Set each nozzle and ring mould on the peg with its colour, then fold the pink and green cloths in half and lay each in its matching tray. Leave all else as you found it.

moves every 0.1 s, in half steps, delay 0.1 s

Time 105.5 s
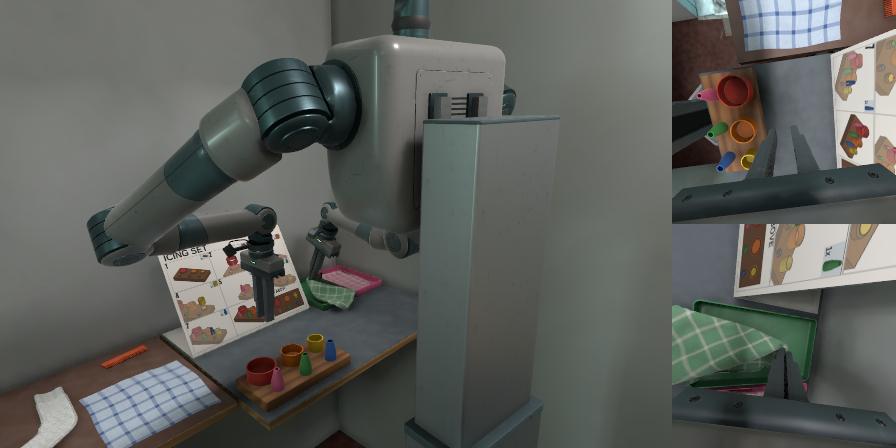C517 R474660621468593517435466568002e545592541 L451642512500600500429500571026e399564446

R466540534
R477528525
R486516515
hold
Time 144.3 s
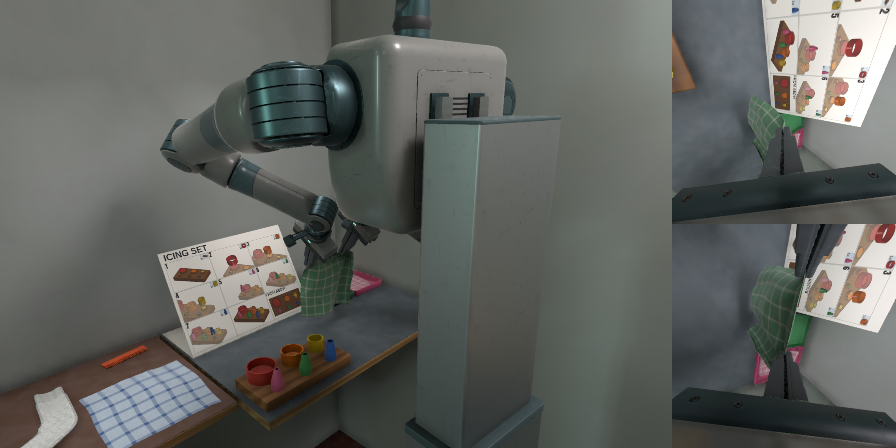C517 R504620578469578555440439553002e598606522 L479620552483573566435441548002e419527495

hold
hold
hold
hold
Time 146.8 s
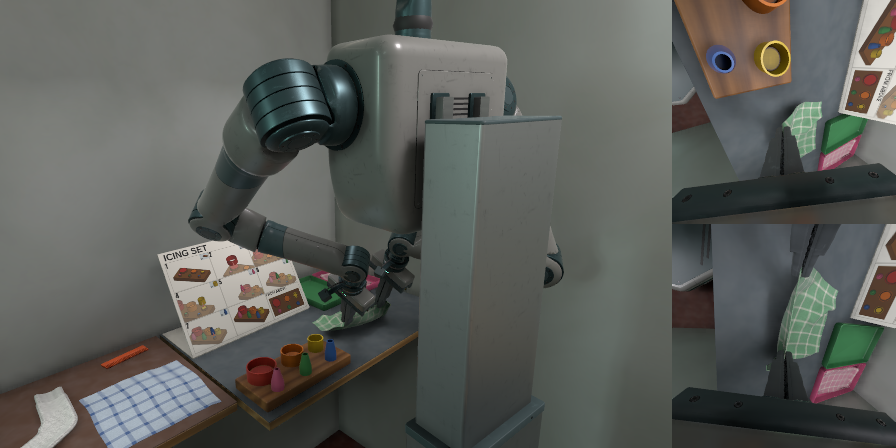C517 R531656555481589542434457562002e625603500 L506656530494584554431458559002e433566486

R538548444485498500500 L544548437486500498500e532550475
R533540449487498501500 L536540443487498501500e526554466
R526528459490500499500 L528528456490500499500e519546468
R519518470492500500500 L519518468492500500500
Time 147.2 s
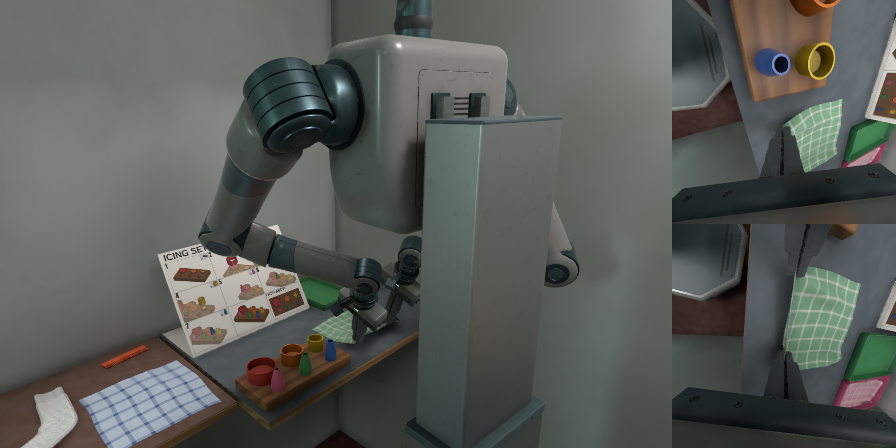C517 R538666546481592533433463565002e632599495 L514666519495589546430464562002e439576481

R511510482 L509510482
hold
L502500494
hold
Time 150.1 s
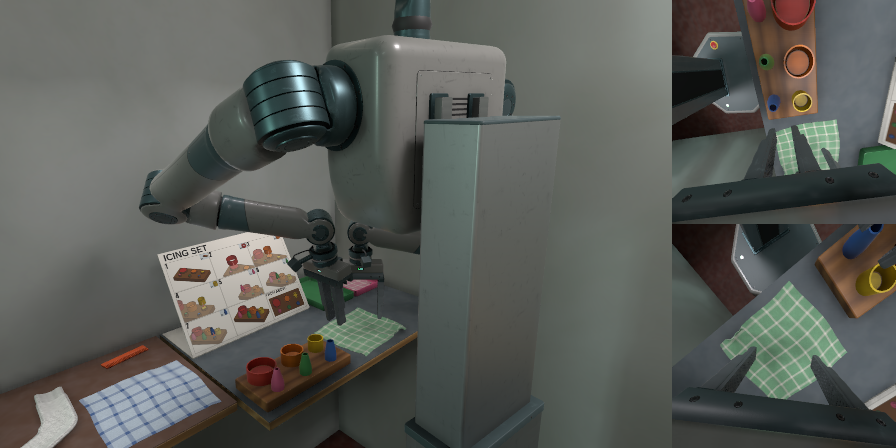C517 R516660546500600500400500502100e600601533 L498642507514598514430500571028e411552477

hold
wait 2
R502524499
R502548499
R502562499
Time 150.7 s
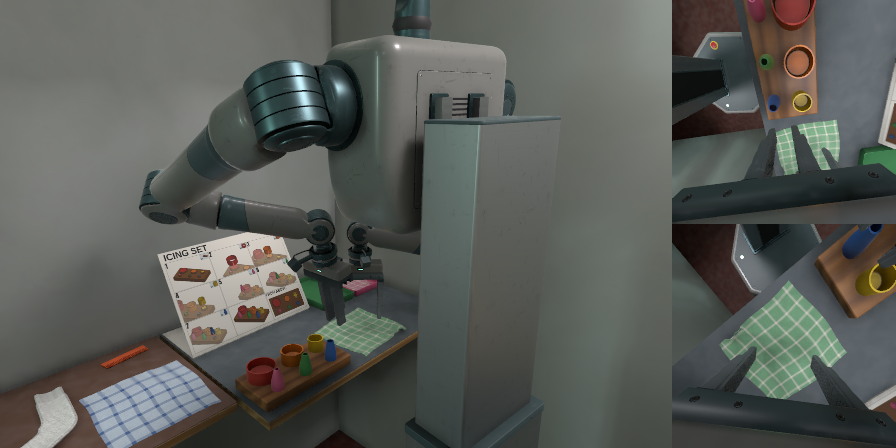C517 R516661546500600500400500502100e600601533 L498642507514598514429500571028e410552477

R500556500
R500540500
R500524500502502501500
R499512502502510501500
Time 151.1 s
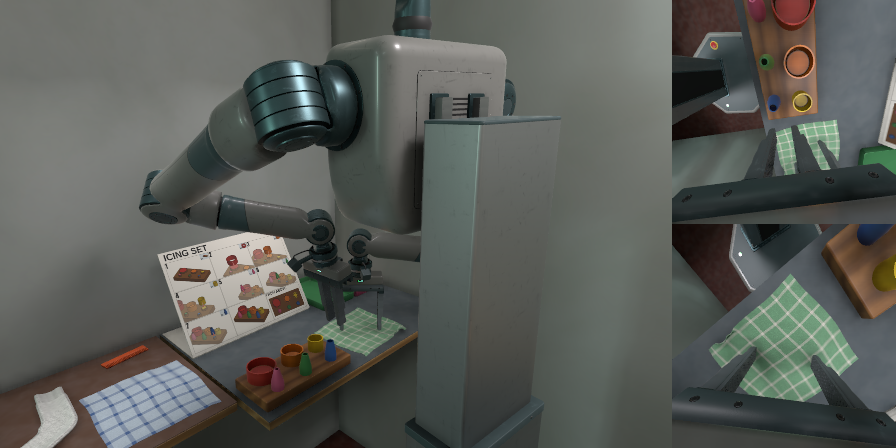C517 R516671546500600500400500502100e599602530 L498642507514598514429500571028e411552477

R499506504500520500500
R498506506500526500497
R498506508500530500509
R498506508500530500500
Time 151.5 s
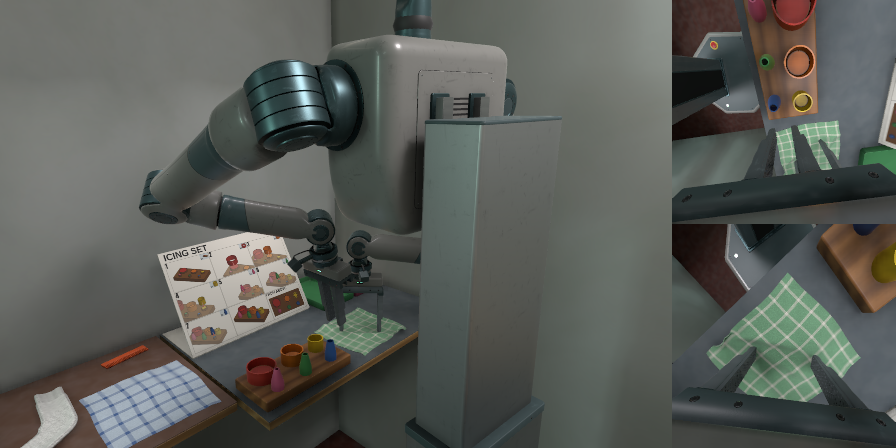C517 R516671547500600500401500511098e599603529 L498642507514598514430500571028e411552477

R498506508500530500500e493506488
R498506508502530501500e493506488
R498506506502532501500
R498506506500532500500
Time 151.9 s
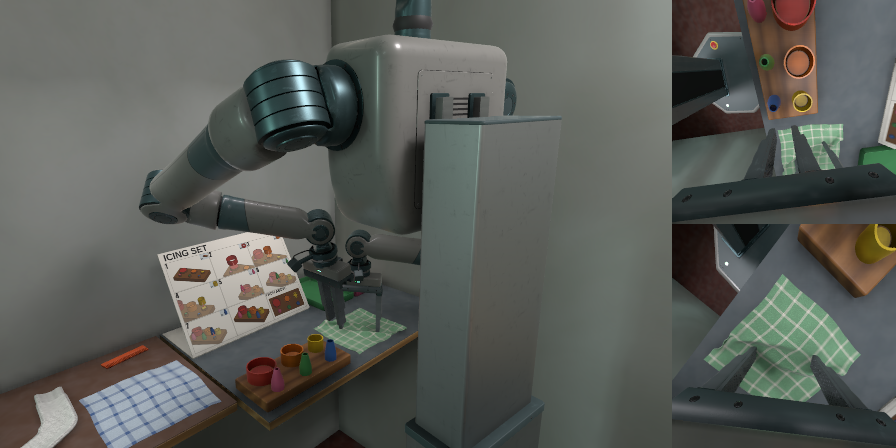C517 R515671548500600500403500526100e597604527 L498642507514598514429500571028e411552477

R497506505500532500500
R497506505500530500500
R497506505502530501500
R498506506502530501500
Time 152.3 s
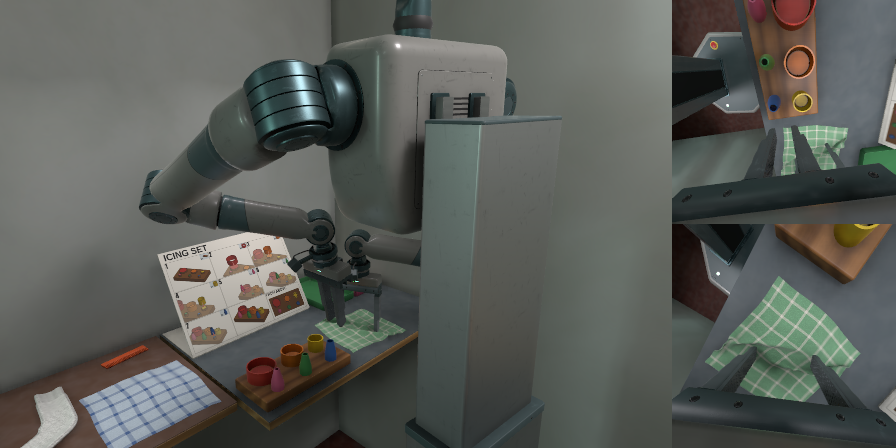C517 R515671549500600500408500540100e596605524 L498642507514598514429500571028e411552477

R498506506500532500500
R497506503500532500500
R497506503500532500500
R499506504502530501500
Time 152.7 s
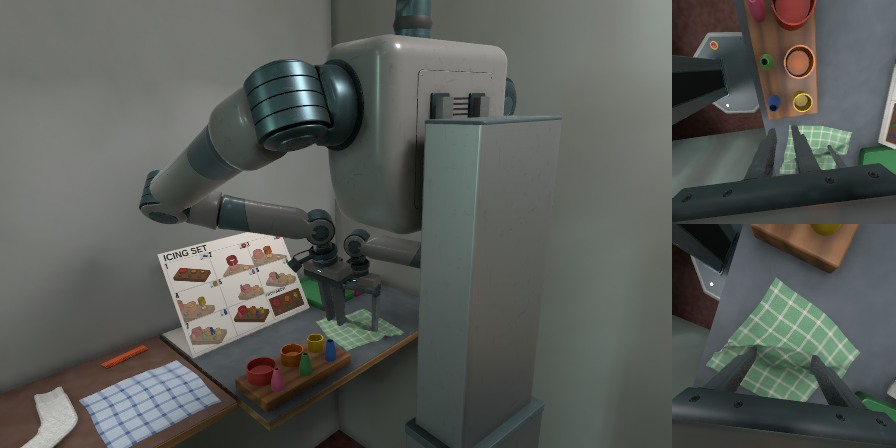C517 R514671550500600500416500554099e594607522 L498642507514598514429500571028e411552477

R498506506502530501500
R497506503500530500500
R495506503500532500500
R497506503500532500500
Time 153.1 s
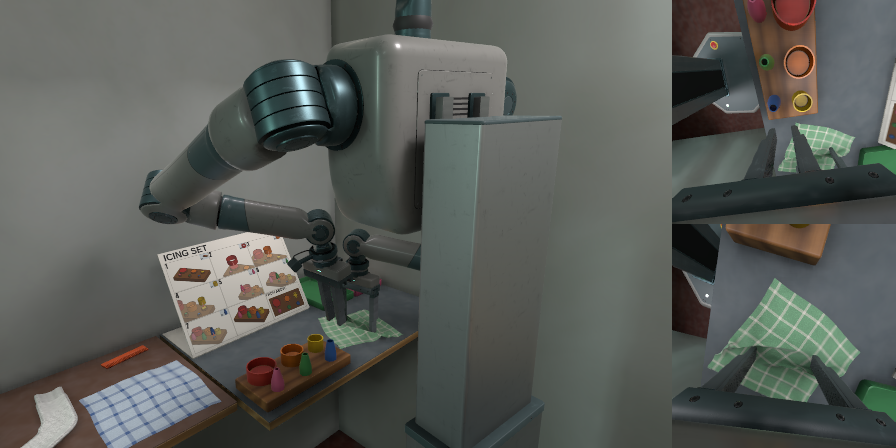C517 R514671551500600500423500564099e593608519 L498642507514598514429500571028e410552477

R497506503502532501500
R499506502502530501500e490506485
R499506502500530500500
R498506501500530500500
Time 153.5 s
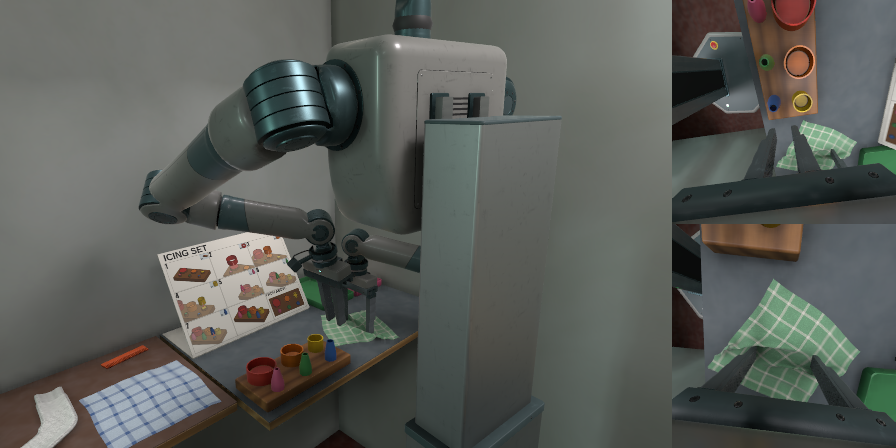C517 R513671552500600500436500577100e591609516 L498642507514598514430500571028e410552477

R496506501500532500500
R498506501502532501500
R498506499500532500500
R498506499500530500500
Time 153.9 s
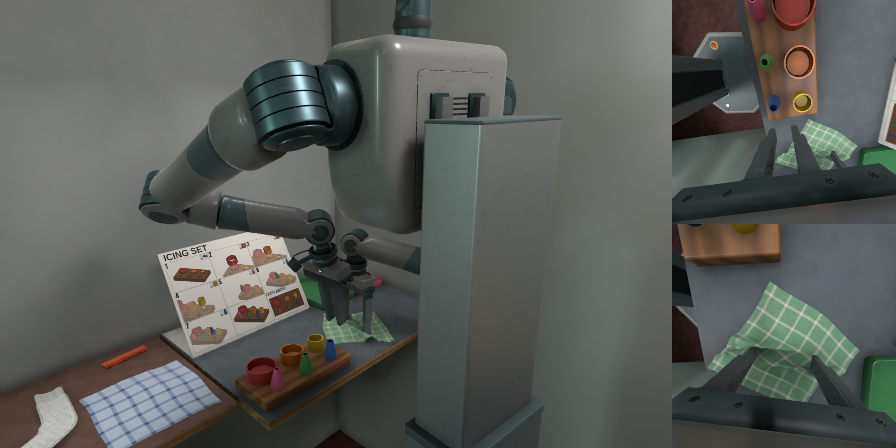C517 R513671552500600500447500585100e589610514 L498642507514598514429500571028e410552477

R496506499500530500500
R500506500500530500500
R500506500500532500500
R501506498500532500500
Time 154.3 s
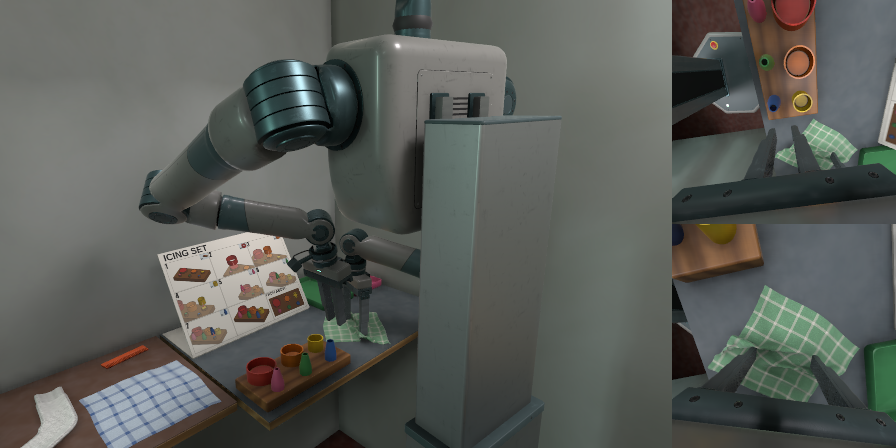C517 R512671552500600500460500592099e586611511 L498642507514598514429500571028e411552477

R499506498501532498500
R499506498501530498500
R499506496500530500500e486504484
R499506496500530500500
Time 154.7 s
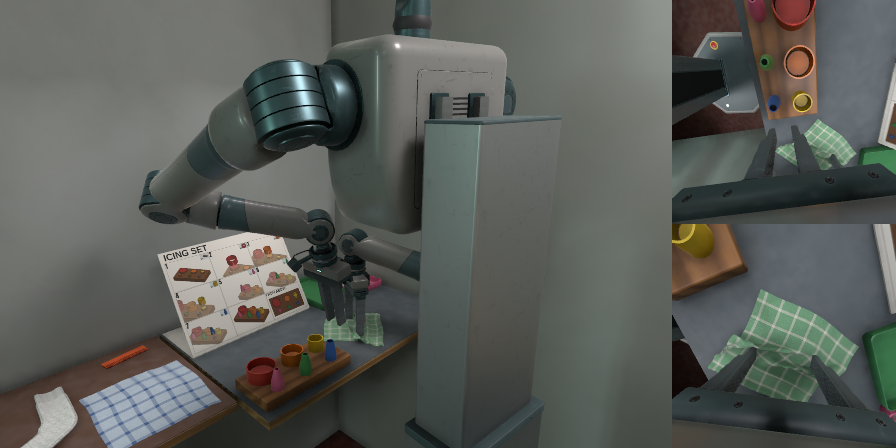C517 R511671552500600500475500597099e584612508 L498642507514598514429500571028e410552477

R499506496500532500500
R497506495500536500500
R498506493500540500500
R498506493500536500500
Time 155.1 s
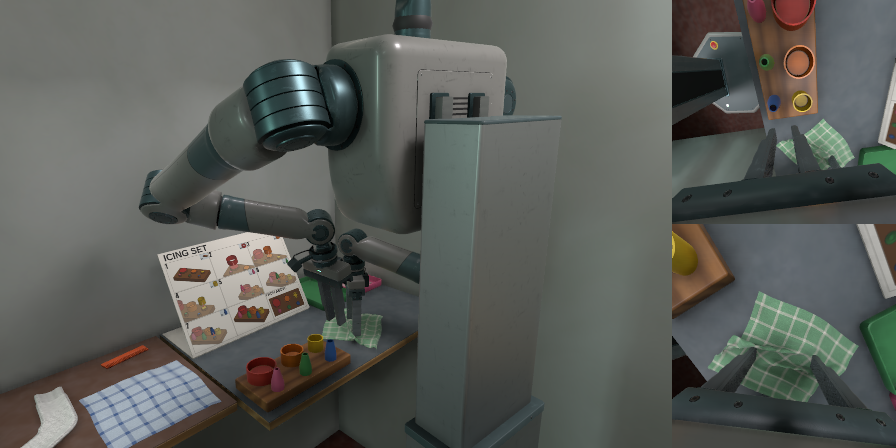C517 R511671552499600500490500600100e582613505 L498642507514598514430500571028e411552477

R500500494500530500500
R508476494
R518452495501508498490e506500500
R526446495500490500490e523496515
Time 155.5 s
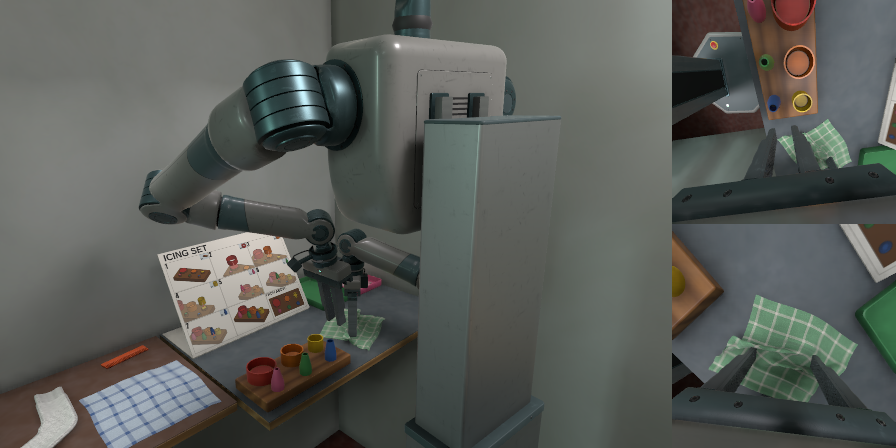C517 R511671551500600500506500600100e579613501 L498643507514598514429500571028e411552477

R535458495500472500490e541494524
R547476494500458500460e559492528
R555486494500452500460e571488529
R562490494500450500470e579486530
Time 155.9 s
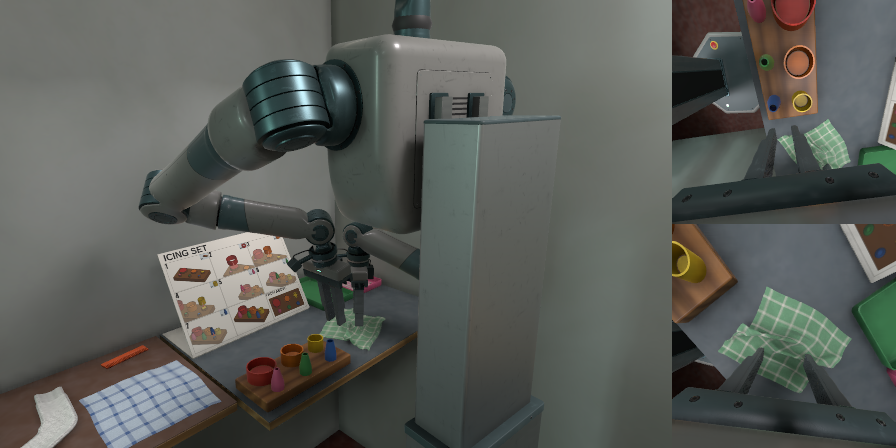C517 R517663550500600500492500600048e588612504 L498642507514598514430500571028e411552477

R564490492500450500500e581482528 L504502501
R567492491500450500500e583478529 L517512513495500505500
R567492491500450500500 L536526526489500509500
R569492492500448500500 L558544545485500517500
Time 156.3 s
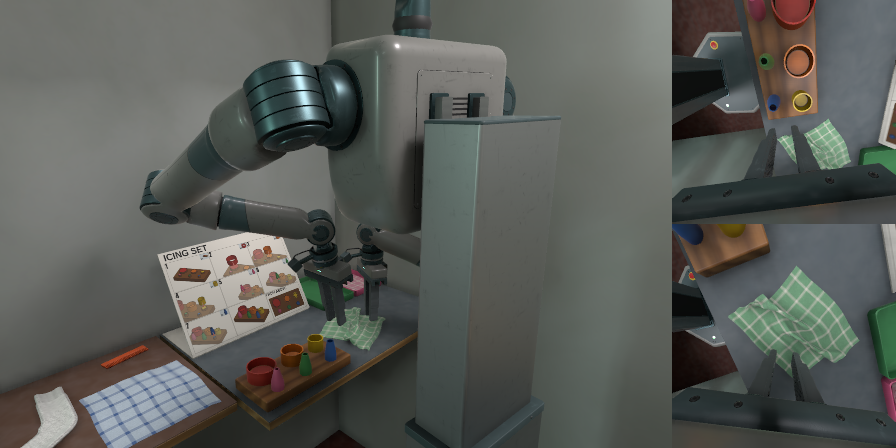C517 R527662550499600501465499594028e602609508 L499644508513598513430500571028e414553480

R568492494498450499500 L570556554480500520500
R566492493498450499500 L567566551483500518500
R560492493500454500500 L555570542486500515500
R543492493500466500500 L533560523
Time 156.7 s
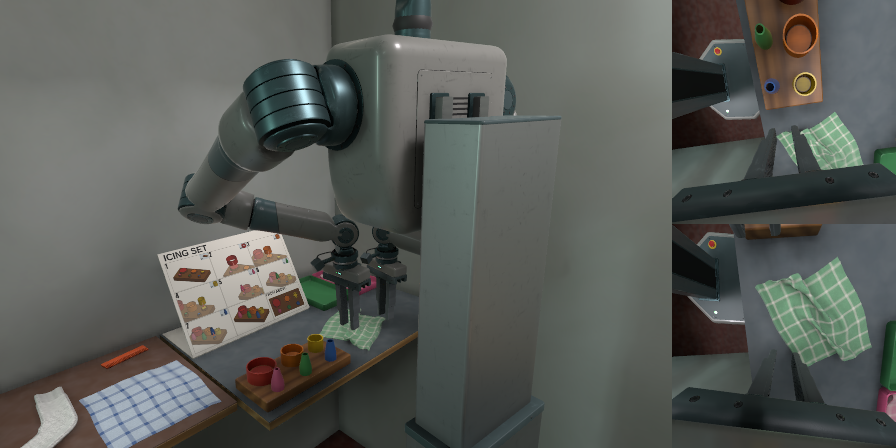C517 R538661549499600500440499580028e615604512 L510653516503600502430501571028e433558492

R527494493500478500500 L516542510497500505500
R514496495501488498500 L504522501
L502510501
hold
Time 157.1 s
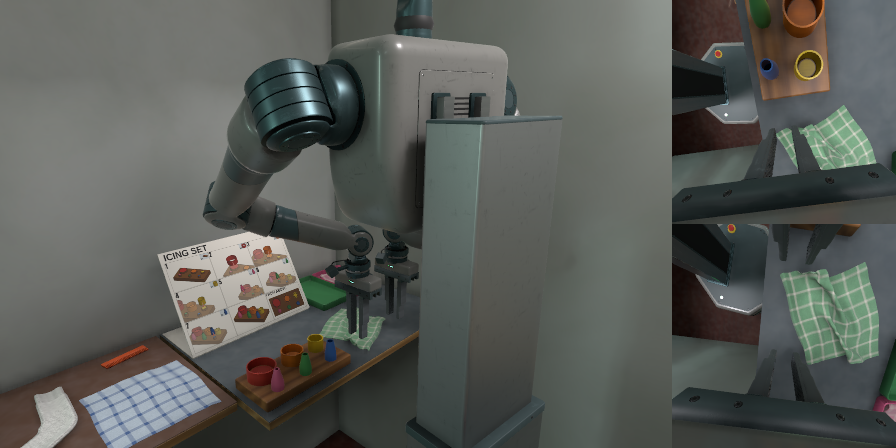C517 R542660548499600500430499572028e619602513 L513660518500600500429500571028e438561493

hold
hold
hold
Re495504495
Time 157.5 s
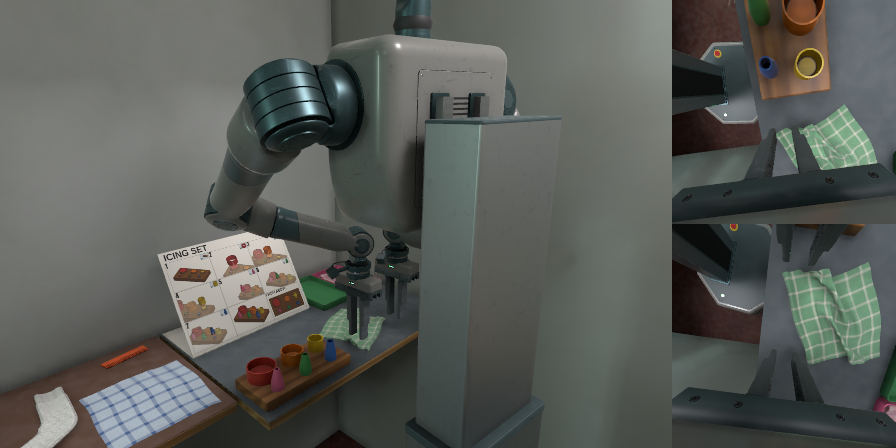C517 R543660548500600500430500571028e620602514 L513660519500600500430500571028e439562493

Re484514475
Re473524455
Re464530443
R501498496500500500500e465526447
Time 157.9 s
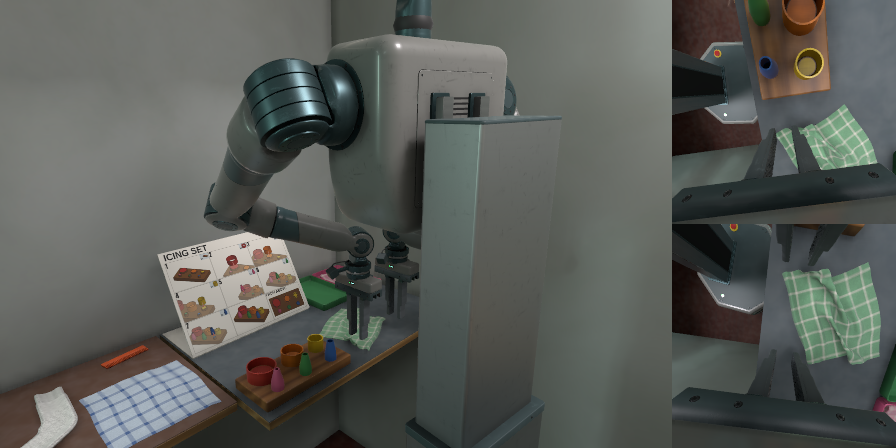C517 R542660548500600500430500571028e617605508 L513660519500600500430500571028e439562493

hold
hold
hold
hold
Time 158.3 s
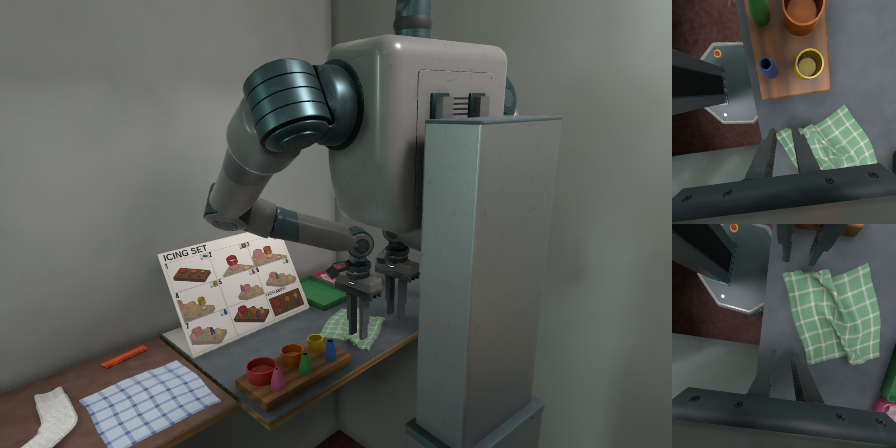C517 R543660548500600500430500571028e614606504 L513660519500600500430500571028e439562493

hold
R499498498 L499498496500498500500
R493500504500492500500 L502500499500492500500
R486504515500482500500 L508504502500482500500
R481508526500472500500 L513508506500472500500e513514497
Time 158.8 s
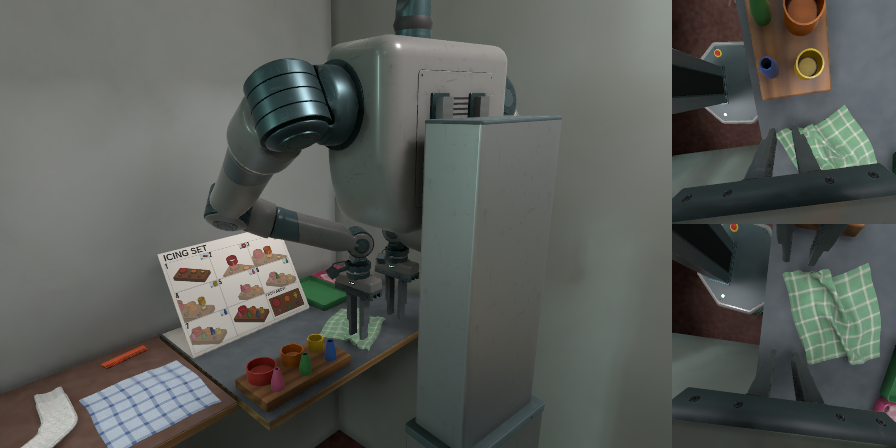C517 R542660549500600500428500570028e613606505 L513660519500600500428500569028e439562493

R474510534500464500500 L516512509500464500500e518520496
R473510538500460500500 L518514509502460501500e521524493
R471510540502458501500 L519514507502458501500e520528489
R472514536502458501500 L517514507502458501500e520528489
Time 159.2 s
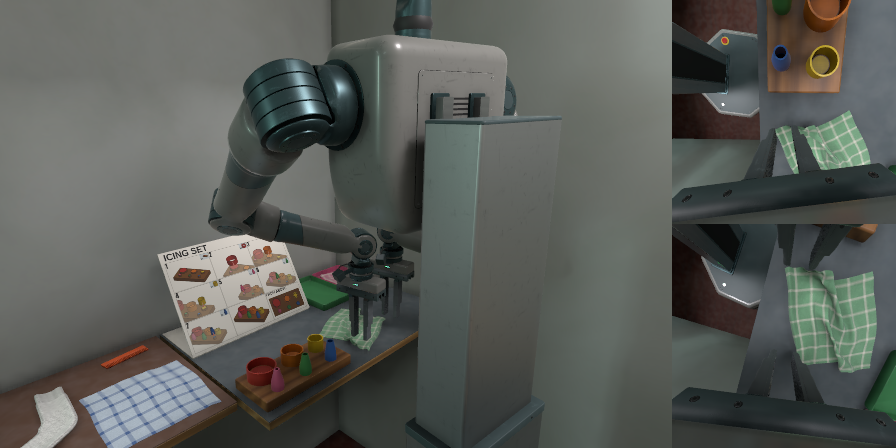C517 R539662553500600500418500557028e612606512 L515662520500600500418500557028e441565492

R475518531500460500500 L515518506500460500500
R481532524500470500500 L512534503500472500500
R488544515 L509546505
R492542506 L506542502
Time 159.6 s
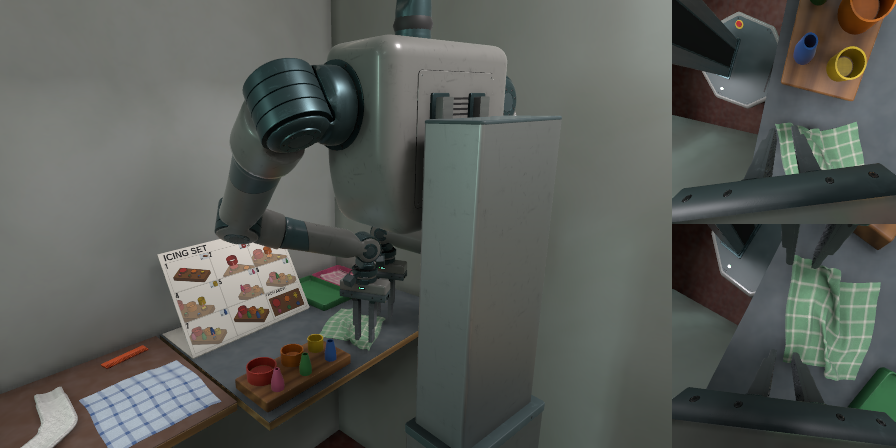C517 R534666560500600500407500536028e609604520 L518667522500600500407500536028e446571490

R496530501 L502530501
R492516500 L494516500
R487506503 L487506503
R480504505 L480506505
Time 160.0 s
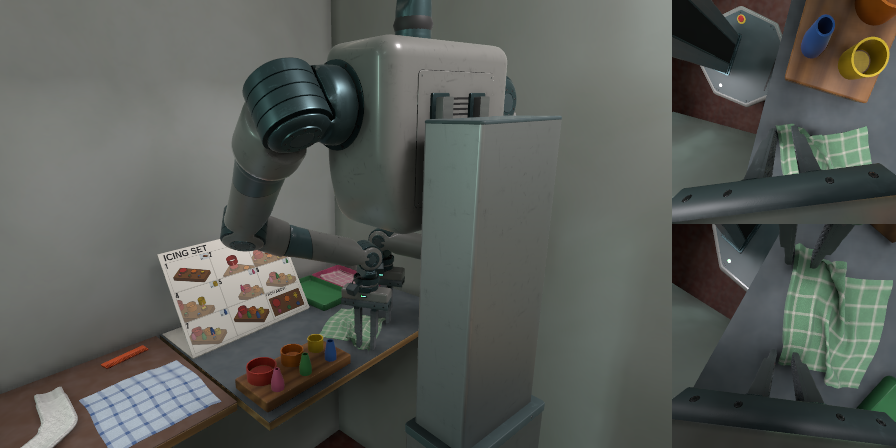C517 R534671560500600500406500535028e608604520 L519671522500600500406500535028e447573489

R476504506500500500473 L476506506500498500473
hold
L487504501501500498500
hold
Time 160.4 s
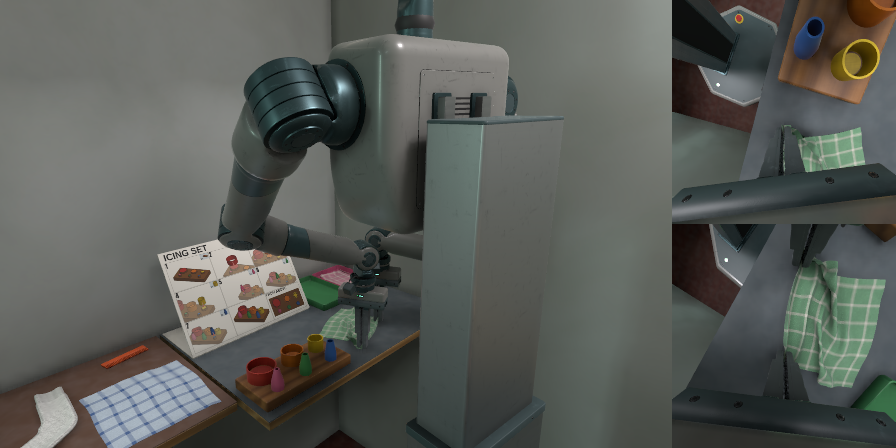C517 R531671561500600500406500535002e605605521 L516671523500600500406500534002e446572489

hold
hold
hold
hold
hold
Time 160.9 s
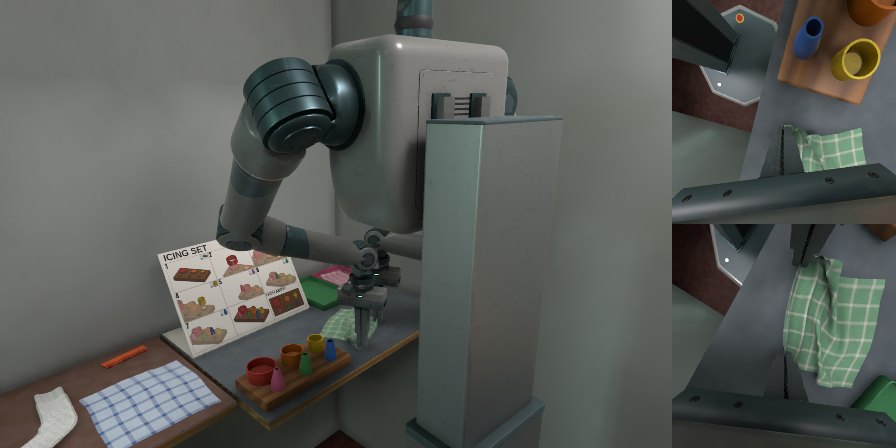C517 R531671561500600500406500535002e605605521 L516671523500600500406500535002e445572488

R498480499502504507500 L492480500505502503500
R496454501505506512500 L487454503511504507500e486472515
R495420505511510520500 L483422508517508513500e479454525
R492398506514512525500 L478400511520512518500e480440534
R487388511519516528500 L468390518525516523500e483432539
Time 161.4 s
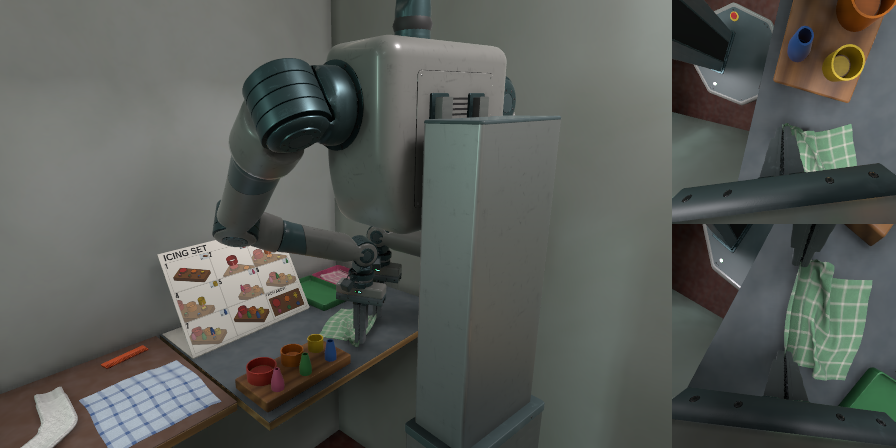C517 R530664562493600504408492538002e610604519 L514664524496600506407494537002e442567491

R479388517523518531500 L457388528525518530500e488424544
R470390525525520532500 L446392539525520532500e492420545
R467394530525522532500 L437396547524520535500e494418544
R463400536523524531500 L432402552522520535500e495418540
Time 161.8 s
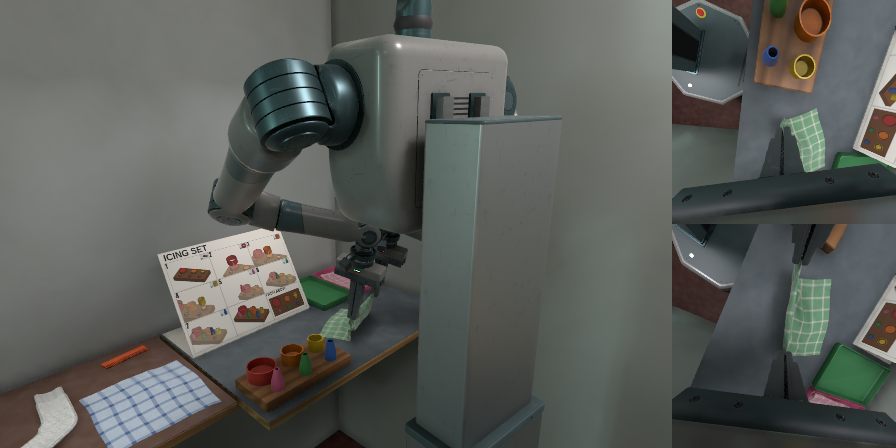C517 R526646565478596517415473544002e614604515 L507646529483596521414475544002e440554498

R461406535521524530500 L430408552520520534500e494418536
R457412538517522529500 L429412555516520531500e488418530
R454416539513520528500 L429416557513520528500e483416524
R451420545509520527500 L425420563512520526500
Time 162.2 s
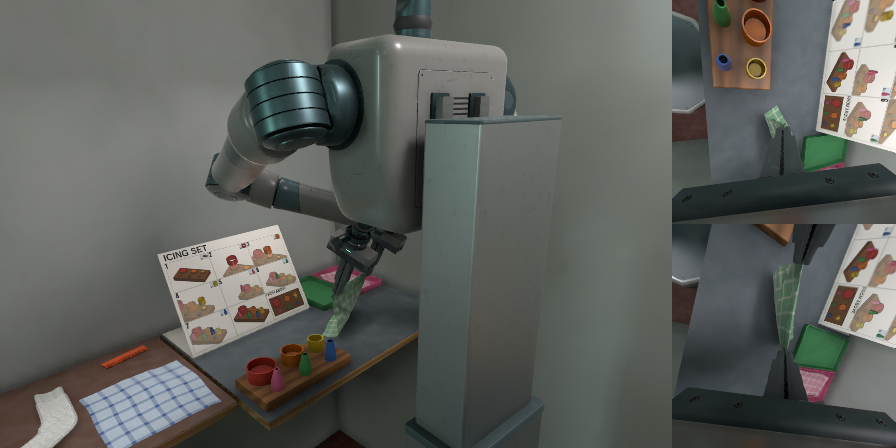C517 R520631571466589530427455551002e611605513 L496632538469589534425456550002e438541503

R446426546505518526500 L423426564510518525500
R449436544504516522500 L428436561508516523500
R455446537503514519500 L435448555505514518500
R465460530504512516500 L449462542505512514500
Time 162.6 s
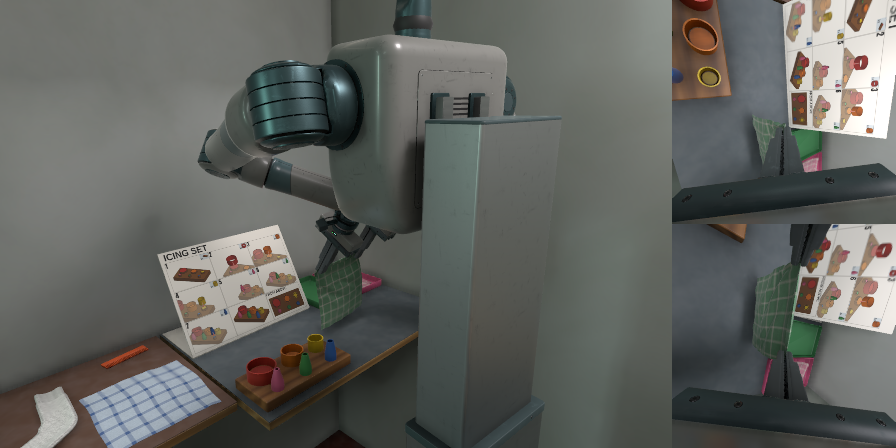C517 R512620579457583537439444556002e602607516 L484620549462583541437444554002e434530504

R476476518503508511500 L466476528504508509500
R490504506e497502495 L485504510e499492502
R504532493500502500500e513502483 L502532492500502500500
R520560479497500497500e530502467 L518560478497502497500
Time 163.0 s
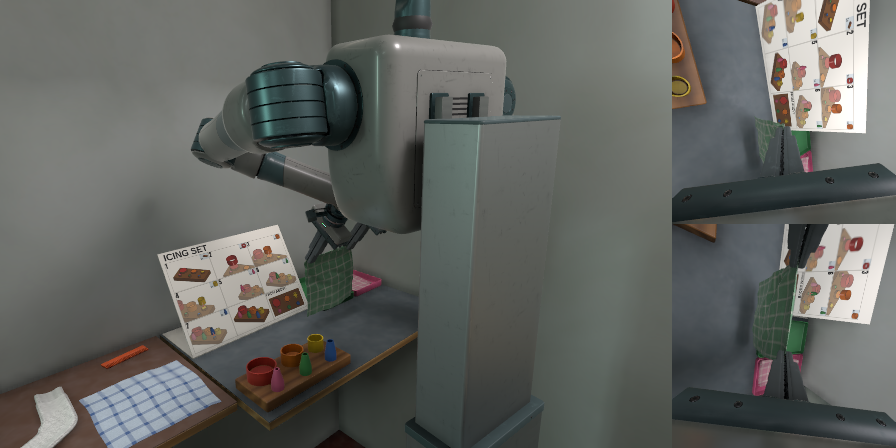C517 R508617582454580539445440558002e600608516 L479617554460580544442440556002e432527504

R532574465493500494500e538502452 L532574465493500494500
R544580452493500494500e548500445 L544580454491500494500
R552578444492500492500 L552578444492500492500
R560574438490500491500 L558574437491500489500
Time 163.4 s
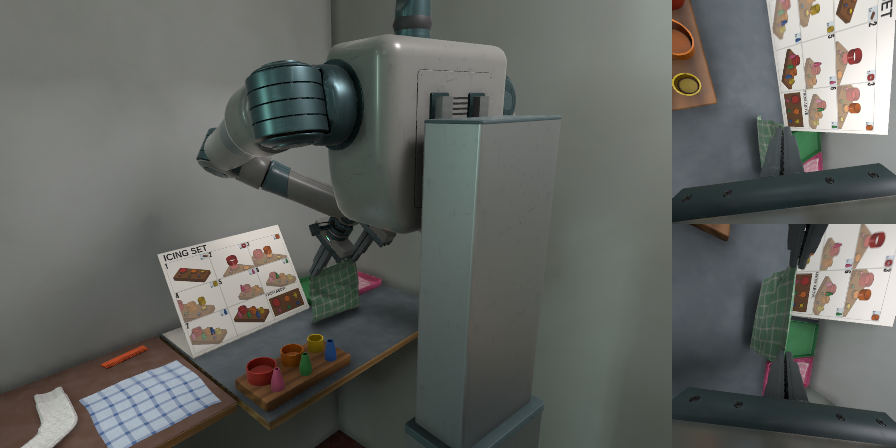C517 R514629577457582537443443560002e608608507 L484630549462583542441444558002e437537504

R563570434489500489500 L561572434491500489500
R563570434487500486500 L563568434487500488500
R561568434488500484500 L564568432485502486500e526556488
R564568432486500482500 L564566432483502485500
